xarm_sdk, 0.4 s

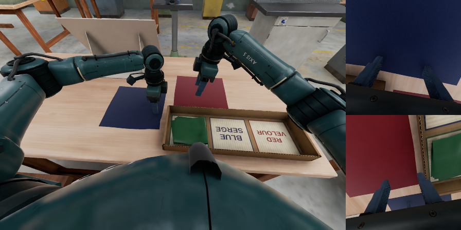R 520 -16 103, -1 16 -99, -100 -9 0, 52. L 478 148 23, 0 2 -100, 100 8 0, 76. Base. Head 10 52. Camera 103 13 444, 61 11 -79, 17 -98 0
right.set_servo_cartesian([520.1, -16.4, 102.8, 180.0, 9.1, -84.9])
right.set_gripper_position(400)
left.set_servo_cartesian([477.9, 148.4, 23.2, 179.9, -1.0, 94.7])
left.set_gripper_position(585)
base.move(0.0, 0.0, 0.0)
head.move(10.0, 52.0)

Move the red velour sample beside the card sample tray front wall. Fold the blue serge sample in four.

right.set_servo_cartesian([512.6, 18.1, 97.4, 180.1, 7.9, -84.9])
left.set_servo_cartesian([475.2, 180.8, 35.3, 179.9, 1.8, 94.8])
left.set_gripper_position(399)
base.move(0.0, 0.1, 0.0)
head.move(9.9, 51.9)
